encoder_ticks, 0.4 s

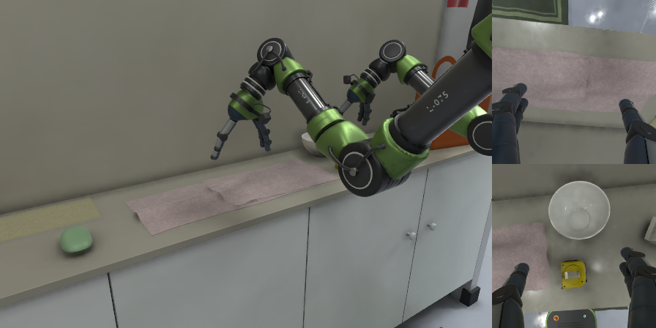R joints -4 31 93 38 -95 99, 704 -111 148, 41 0 -91, 0 -100 0, 126, tips 0 -75 146, 12 74 147, -12 74 147. L joints 2 32 95 -42 -107 -108, 658 310 148, 21 0 -98, 0 100 0, 126, tips 0 75 145, 12 -74 147, -12 -74 147. Torso joints 596. Camera -109 766 436, 80 -49 -35, -53 -85 -1
2000,2402,3109,2485,962,3180,126,0,-75,146,12,74,147,-12,74,147,2070,2411,3126,1570,826,824,126,0,75,145,12,-74,147,-12,-74,147,596

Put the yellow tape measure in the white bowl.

1999,2395,3111,2484,967,3176,116,0,-65,146,12,64,147,-12,64,147,2070,2411,3125,1571,827,824,116,0,65,145,12,-64,147,-12,-64,147,596
